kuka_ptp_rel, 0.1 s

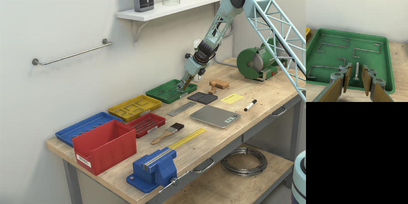R joints 68 53 85 57 18 103, 507 -962 47, 43 -38 -82, -67 -74 0, 31. Torso joints 161. Base. Camera 550 1041 873, 6 -91 -42, -100 -4 -7

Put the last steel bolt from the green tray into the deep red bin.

PTP_REL {A1 -0.07, A2 0.24, A3 -0.19, A4 0.21, A5 -0.08, A6 -0.17}
